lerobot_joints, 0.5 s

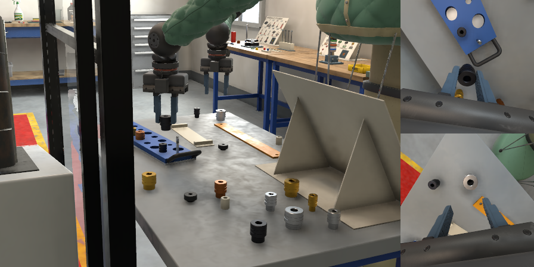R joints 19 66 -54 134 50 -84 8, 448 -309 114, 1 0 -100, -80 60 0, 58. L joints 88 28 -118 91 -93 61 -64, 796 95 136, 0 0 -100, -80 61 0, 31. Torso joints 899. Base. Camera 1263 1331 462, -40 -88 -27, -91 41 1
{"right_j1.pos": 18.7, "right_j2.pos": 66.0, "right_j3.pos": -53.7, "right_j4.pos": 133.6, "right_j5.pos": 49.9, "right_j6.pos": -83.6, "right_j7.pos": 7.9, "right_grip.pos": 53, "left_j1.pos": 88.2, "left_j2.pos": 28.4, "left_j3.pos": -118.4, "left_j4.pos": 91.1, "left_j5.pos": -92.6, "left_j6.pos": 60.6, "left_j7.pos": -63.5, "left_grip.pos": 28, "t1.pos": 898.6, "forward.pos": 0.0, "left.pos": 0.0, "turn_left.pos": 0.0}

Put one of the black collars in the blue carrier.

{"right_j1.pos": 14.6, "right_j2.pos": 68.1, "right_j3.pos": -55.3, "right_j4.pos": 133.0, "right_j5.pos": 46.4, "right_j6.pos": -78.7, "right_j7.pos": 7.9, "right_grip.pos": 53, "left_j1.pos": 86.4, "left_j2.pos": 16.9, "left_j3.pos": -115.6, "left_j4.pos": 84.2, "left_j5.pos": -91.2, "left_j6.pos": 62.7, "left_j7.pos": -58.9, "left_grip.pos": 17, "t1.pos": 895.7, "forward.pos": 0.1, "left.pos": 0.0, "turn_left.pos": 0.0}
